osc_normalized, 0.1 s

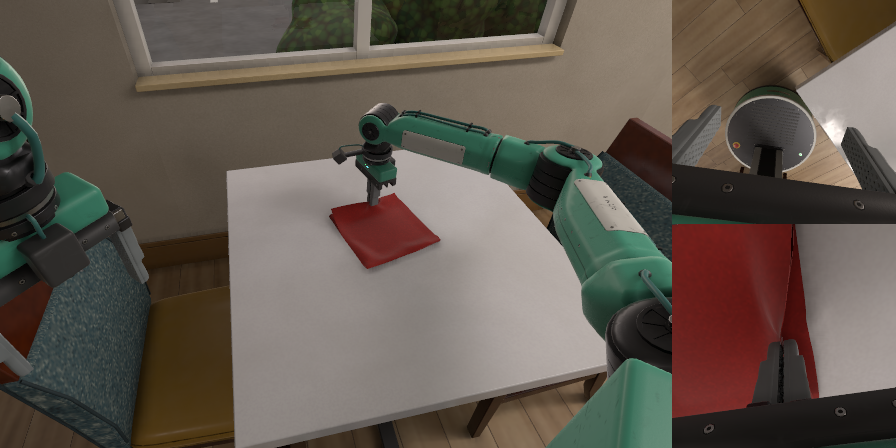R 592 -636 797, 1 0 -100, 86 -51 1, 2. L 567 17 1112, 0 0 -100, 0 -100 0, 110. Camera 242 79 1428, 40 -62 -67, -84 -54 0

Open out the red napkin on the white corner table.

[0.002, 0.000, 0.012, 0.000, 0.000, 0.000, 1.00, 0.000, -0.001, 0.000, 0.000, 0.000, 0.000, -1.00]
